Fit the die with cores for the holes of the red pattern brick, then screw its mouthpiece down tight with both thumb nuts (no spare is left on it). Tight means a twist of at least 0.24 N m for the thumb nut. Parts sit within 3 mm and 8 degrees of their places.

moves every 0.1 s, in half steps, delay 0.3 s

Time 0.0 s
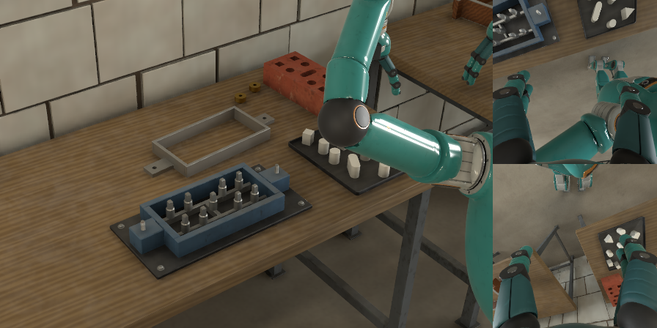C535 R649725668500600500404500471126t500425646i512574647m488574647e704702703 L566717627500600500596500529126t500575645i512426647m488426647e548696565

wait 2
B500503501
B500506502
B500509503
B501512504
B501515505
B501517506
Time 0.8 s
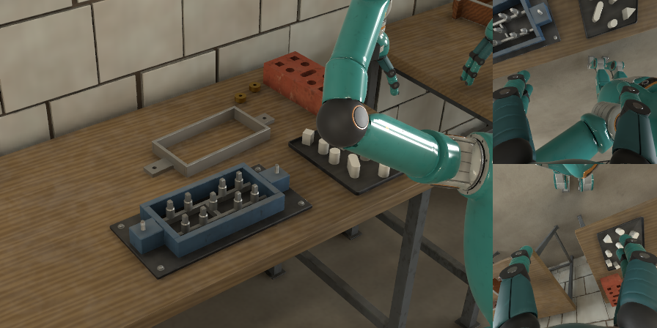C535 R647725667500600500404500471126t500425646i512574647m488574647e703702703 L565717626500600500596500529126t500575645i512426647m488426647e547696564

B501519507
B501522508
B501525508
B501527509
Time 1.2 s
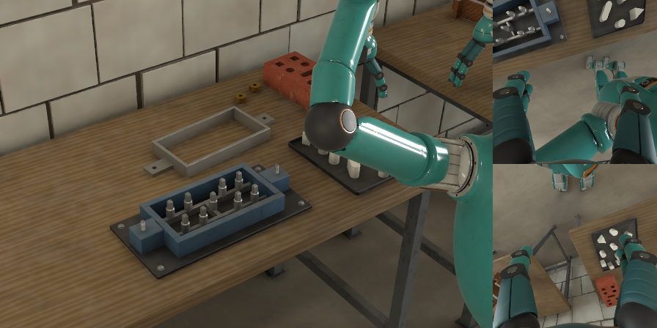C535 R640725665500600500405500469126t500425646i512574647m488574647e696702702 L558717623500600500595500531126t500575645i512426647m488426647e542696561

B501529510
B501531511
B501533511
B501535512
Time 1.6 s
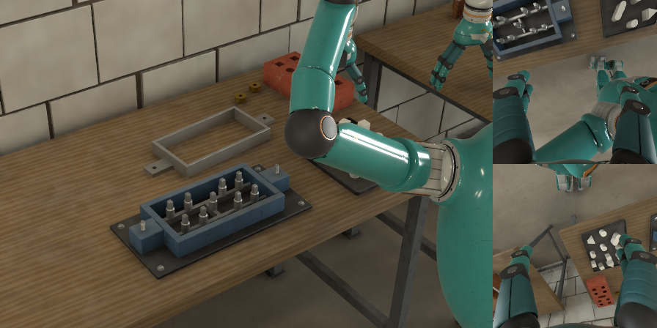C535 R627725662500600500406500467126t500425646i512574647m488574647e683702700 L546717617500600500594500533126t500575645i512426647m488426647e532696555

B501536512
B501537513
B501538513
B501539514
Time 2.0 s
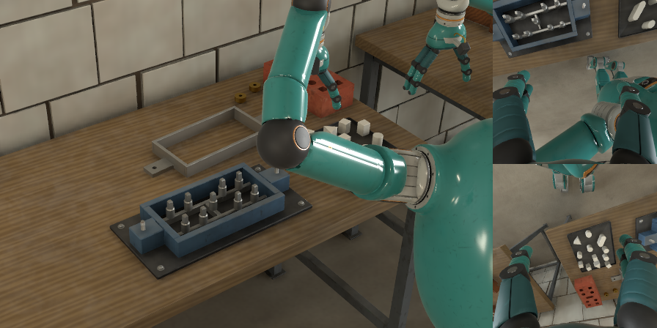C535 R611725656500600500407500463126t500425646i512574647m488574647e666702697 L532717609500600500593500537126t500575645i512426647m488426647e520696547

B501540514
B502540514
B502540514
B501540513
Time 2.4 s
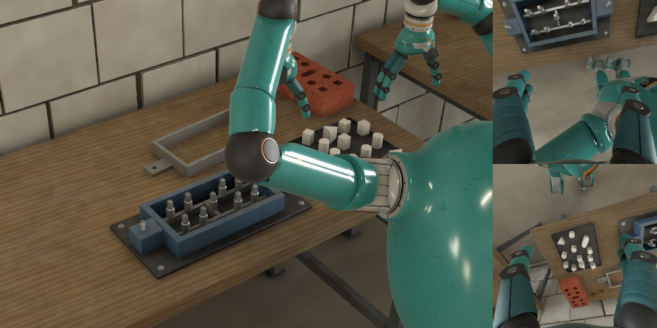C535 R592725649500600500409500460126t500425646i512574647m488574647e646702692 L515717599500600500591500540126t500575645i512426647m488426647e507696536

B501539513
B501539514
B501539514
B501538513
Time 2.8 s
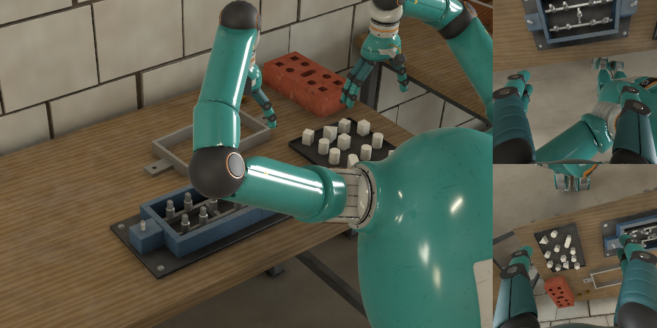C535 R573725641500600500410500456126t500425646i512574647m488574647e625702686 L499717588500600500590500544126t500575645i512426647m488426647e492696525

B502536512
B502535512
B501534512
B501533511
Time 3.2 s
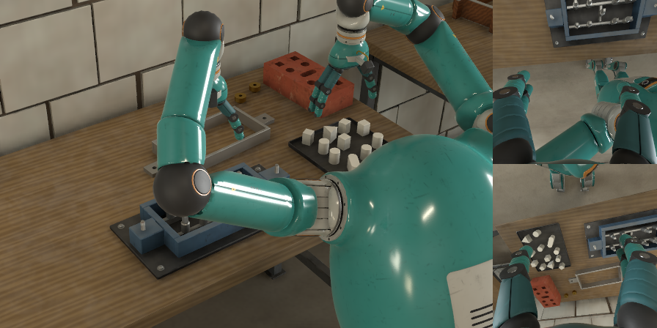C535 R554725632500600500412500452126t500425646i512574647m488574647e601702678 L481717575500600500588500548126t500575645i512426647m488426647e476696510

B501531510
B501528510
B501526509
B501523508
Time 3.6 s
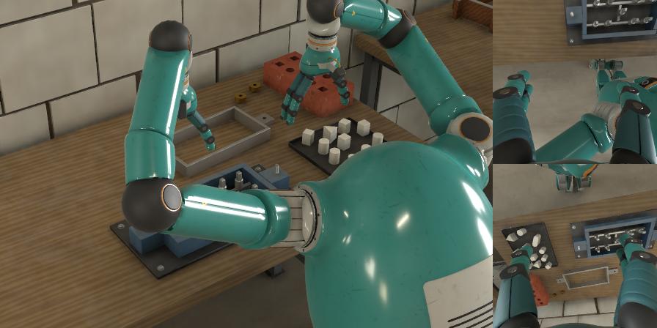C535 R540725625500600500414500449126t500425646i512574647m488574647e588702673 L470717566500600500586500551126t500575645i512426647m488426647e468696502

B501521507
B501519507
B500516506
B500513505
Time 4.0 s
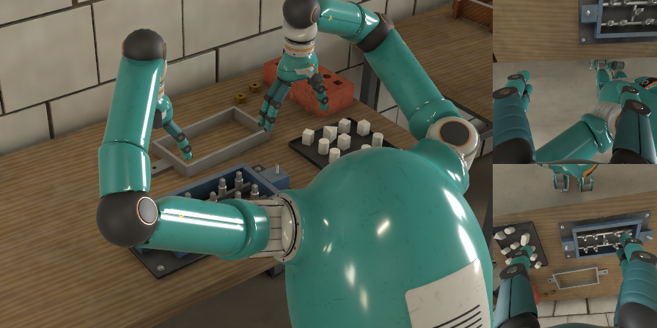C535 R529725619500600500415500447126t500425646i512574647m488574647e575702668 L460717558500600500585500553126t500575645i512426647m488426647e459696494

B501511503
B501508502
B500505502
hold
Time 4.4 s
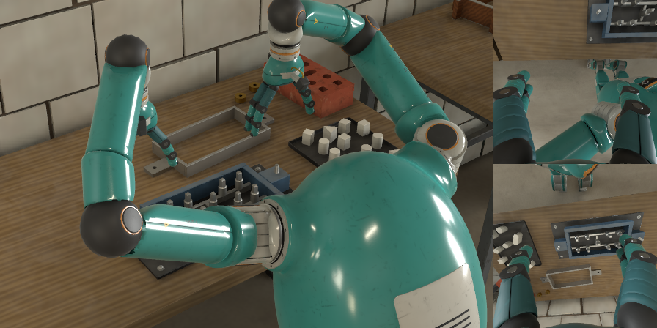C535 R522725614500600500416500446126t500425646i512574647m488574647e565702664 L454717552500600500584500554126t500575645i512426647m488426647e454696488

hold
hold
hold
hold
